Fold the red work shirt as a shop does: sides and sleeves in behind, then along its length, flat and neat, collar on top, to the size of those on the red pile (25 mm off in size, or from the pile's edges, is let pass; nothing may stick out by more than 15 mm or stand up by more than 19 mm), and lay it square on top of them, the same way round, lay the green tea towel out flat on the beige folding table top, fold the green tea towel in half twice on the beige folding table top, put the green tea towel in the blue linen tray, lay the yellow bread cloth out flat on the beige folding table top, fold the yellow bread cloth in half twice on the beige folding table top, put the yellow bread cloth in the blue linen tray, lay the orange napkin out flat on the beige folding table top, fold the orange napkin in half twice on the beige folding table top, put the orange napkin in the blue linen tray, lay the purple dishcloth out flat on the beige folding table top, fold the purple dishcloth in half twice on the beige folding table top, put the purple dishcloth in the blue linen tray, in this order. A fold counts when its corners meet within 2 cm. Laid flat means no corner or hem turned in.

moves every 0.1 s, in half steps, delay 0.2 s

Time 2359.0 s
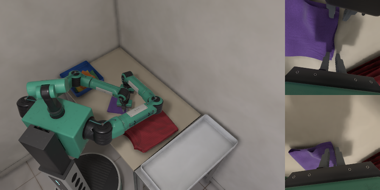C552 R466878535495596471599500484018e517809473 L464880508500600500599500486018e375815534

R508488497 L510488497
R508486497 L510486497
R506484497500500498505 L508484497500500500505
R504482497 L506482497
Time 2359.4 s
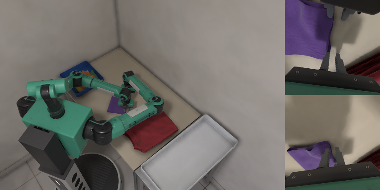C552 R469876534495596471599500484018e518808471 L467878508500600500599500486018e378813533

R502482498 L502482498
R502482498 L502480498
R502484498500500500505 L502480498500500500503
R502484498 L500480500
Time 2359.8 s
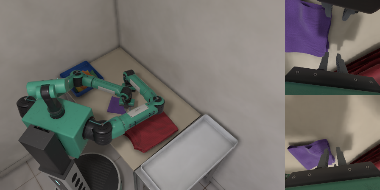C552 R470873534496596471599500484023e519806471 L469875508500600500599500486023e379812533

R502484498500500500503 L498482500
R502484500 L498482500
R500486500 L500484498
R500490498 L500488498
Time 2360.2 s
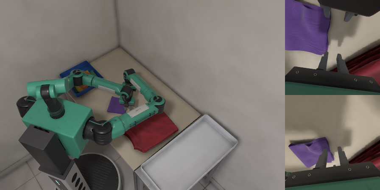C552 R471869534496596471599500484031e520805470 L469871508500600500599500486026e380810533

R500492498 L498494498500500498505
L498496498
R498496498500500500504 L498498498500500500500
hold
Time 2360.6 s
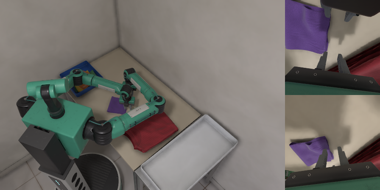C552 R471868534496596471599500484031e520804470 L469870508501600500599499486031e379809533

R498498498500500500497 L498498498
hold
L498498498500500500503
hold
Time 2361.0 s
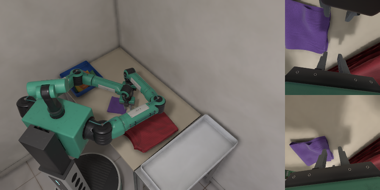C552 R471868534495596471599500484032e520804470 L469870508500600500599500486031e380809533

L498498498500500500494
hold
hold
L494498499
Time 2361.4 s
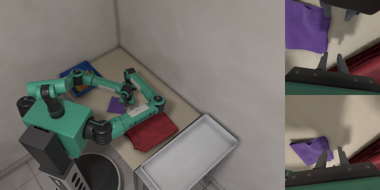C552 R471868534495596471599500484032e520804470 L469870507500600500599500486028e380809533

L492500497
L488506498
L483510494500502500505
L477512495
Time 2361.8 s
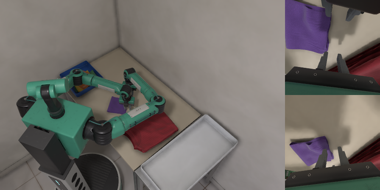C552 R471868534495596471599500484032e520804470 L468871507500600500599500486028e379809533

L475512493
L473512494500502500500
L473514494
L475514493
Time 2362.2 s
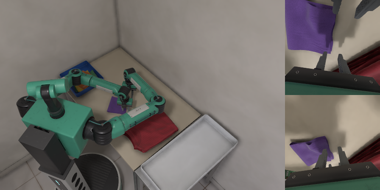C552 R471868534495596471599500484032e520804470 L464874506500600500599500485033e375811535

L477514493500502498500
L479516495
L479518495
L483518496
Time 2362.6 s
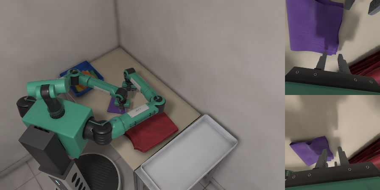C552 R471868534495596471599500484032e520804470 L460877505501600500599499484033e373812536

L488516498e494518497
L494512497
L495508497
hold
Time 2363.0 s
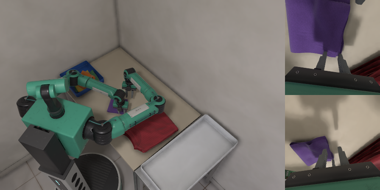C552 R471868534495596471599500484032e520804470 L457880505501600500599499484033e370815537

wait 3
L496498501
hold
L494498501
L494496499
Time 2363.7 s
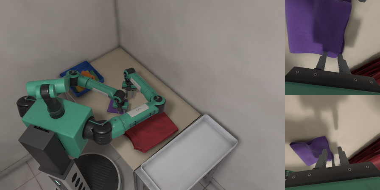C552 R471868534495596471599500484032e520804470 L457881505501600500599499484033e370816537

L492496499
L492498499
hold
L494498501
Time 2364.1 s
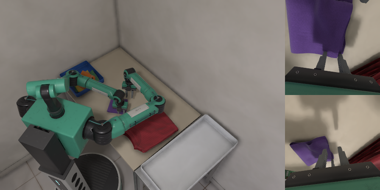C552 R471868534495596471599500484032e520804470 L456881505501600500599499484033e369816537

L494496501
L494494501
L494494499
L494494499
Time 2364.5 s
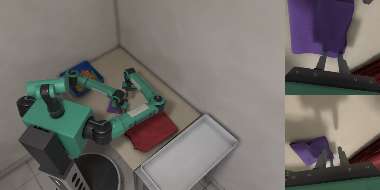C552 R471868534495596471599500484032e520804470 L455881505501600500599499484033e368816538

L494494501
L494494501
L494494501
L496494501
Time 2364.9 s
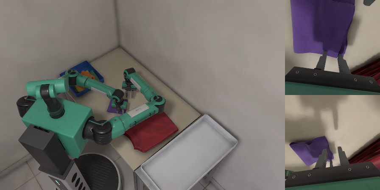C552 R471868534495596471599500484032e520804470 L454880505501600500599499484033e367815538

L496494501
L496494499
L494494501
L494494501
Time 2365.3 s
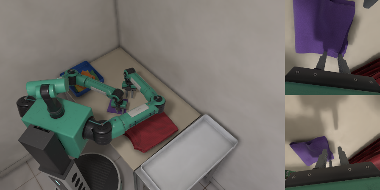C552 R471868534495596471599500484032e520804470 L454879506501600500599499484033e367815539

hold
L496496499
hold
hold
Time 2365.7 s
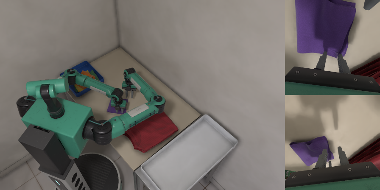C552 R471868534495596471599500484032e520804470 L453878506501600500599499484033e366815539

L498498500
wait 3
L498498498500500500503
L496498501
L496500501500500500494
L494500501
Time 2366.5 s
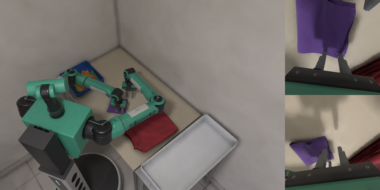C552 R471868534495596471599500484032e520804470 L453878506501600500599499484036e366814539

L494500501
L494500503
L496502503500500500497
L496502501
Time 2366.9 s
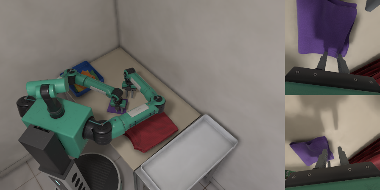C552 R471868534495596471599500484032e520804470 L452879507501600500599499484030e365815539

L496502501
hold
hold
hold
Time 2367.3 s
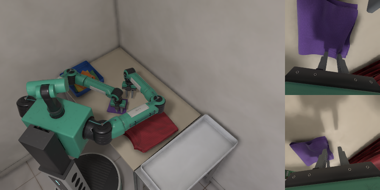C552 R471868534495596471599500484032e520804470 L452879507500600500599499484027e365815539

hold
L498498498500500500503
hold
L500498498500500500492
L502498498
L502500498500500500488
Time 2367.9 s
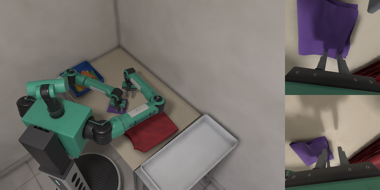C552 R471868534495596471599500484032e520804470 L452879507500600500599500484030e365815540

L502500498
L502498498500500500495
L504498497
L504498499502500500496
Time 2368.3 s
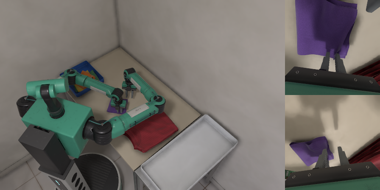C552 R471868534495596471599500484032e520804470 L453880507500600499599500484011e366815539

L504498499
L502498498500500500495
L502498498
hold
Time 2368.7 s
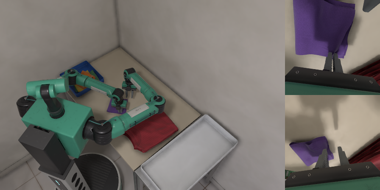C552 R471868534495596471599500484032e520804470 L454880507500600500599500484002e367815538

hold
hold
L500498498
hold
hold
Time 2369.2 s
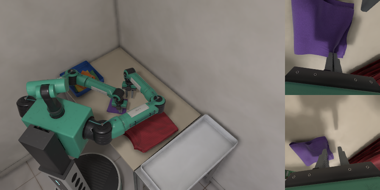C552 R471868534495596471599500484032e520804470 L455880507500600500599500484002e368815538

hold
L498496500
hold
L498494500
L500492500
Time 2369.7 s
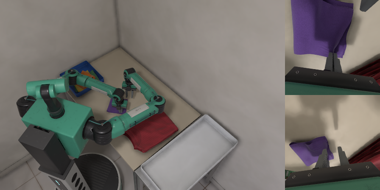C552 R471868534495596471599500484032e520804470 L455879507500600500599500484002e368815538

L500492500
L502492500
L502492500
L502492500
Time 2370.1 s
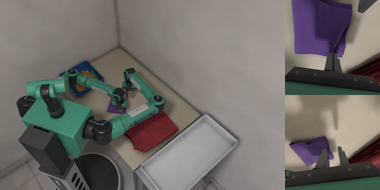C552 R471868534495596471599500484032e520804470 L455878507500600500599500484002e368814538

L504496499
L506498499
L506500499
L506502499
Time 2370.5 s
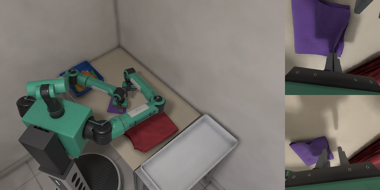C552 R471868534495596471599500484032e520804470 L456878507500600500599500484002e369814538

L504504499
L502504500
L502504500
hold
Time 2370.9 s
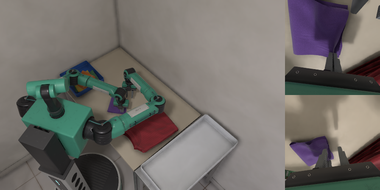C552 R471868534495596471599500484032e520804470 L458878507500600500599500484002e370814537

L500502498
hold
hold
hold
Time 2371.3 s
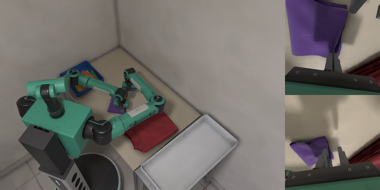C552 R471868534495596471599500484032e520804470 L459879507500600500599500484002e371814537

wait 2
L500496500
L502496500
L504496499
L504498499
L504500499
hold
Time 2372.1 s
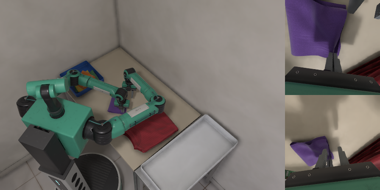C552 R471868534495596471599500484032e520804470 L459879507500600500599500484002e371814536

L500500498
hold
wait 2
L500500498500500498514
L502500498500500498510
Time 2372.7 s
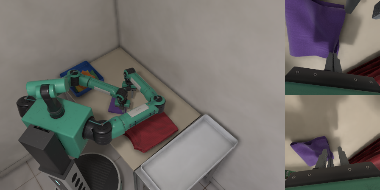C552 R471868534495596471599500484032e520804470 L460879507500600500599500484002e372814536

L504500497
L506500497500500500504
L506500497
hold
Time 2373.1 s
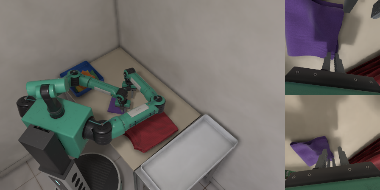C552 R471868534495596471599500484032e520804470 L461880507501600500599499484013e372815536

hold
L498498500
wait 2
L500498498
hold
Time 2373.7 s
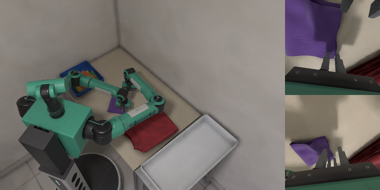C552 R471868534495596471599500484032e520804470 L462880507500600499599499484016e373815535

L504500497
L508502497
L512502496
L514500496
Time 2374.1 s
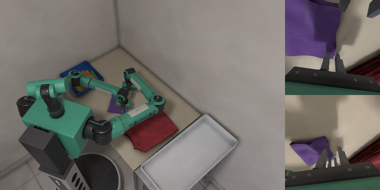C552 R471868534495596471599500484032e520804470 L463880507500600499599499484016e375815534

L514498496
L512496496
L510494497
L510490497
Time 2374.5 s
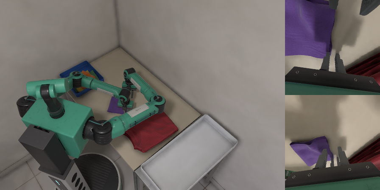C552 R471868534495596471599500484032e520804470 L466881506500600499599500484016e377815533

L508486497
L506484497500500500505
L502482498
L502482498
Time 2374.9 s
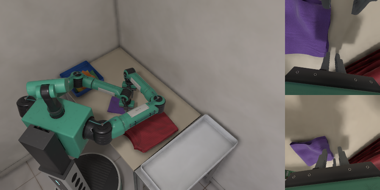C552 R471868534495596471599500484032e520804470 L468879506500600499599499484018e379814532

L502480500
L502480500502500500504
L500480500
L500482498
